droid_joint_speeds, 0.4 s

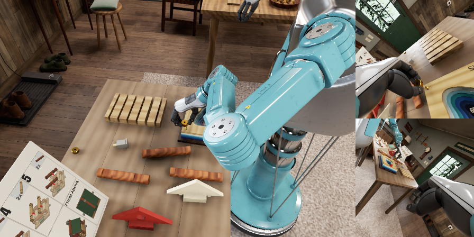R joints -34 64 39 103 123 -70 -73, 340 -413 204, 17 30 -94, 47 81 34, 12, tips 16 33 125, 21 60 126, 4 60 125. L joints 55 60 -85 135 18 -92 105, 376 260 102, 1 -1 -100, -89 -46 0, 16, tips 15 -31 124, 24 -62 125, 6 -62 125. Torso joints 359. Base. Camera 161 828 748, 27 -64 -72, -92 -40 1

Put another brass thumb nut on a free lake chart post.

[0.00, 0.00, 0.00, 0.00, 0.00, 0.00, 0.00, 0.88, 0.000, 0.000, 0.000, 0.000, 0.000, 0.000, 0.000, 0.000, 0.000, -0.04, -0.01, -0.02, -0.02, -0.06, 0.00, 0.03, 0.99, 0.000, 0.000, 0.000, 0.000, 0.000, 0.000, 0.000, 0.000, 0.000, 0.000, 0.000, 0.000, 0.000]
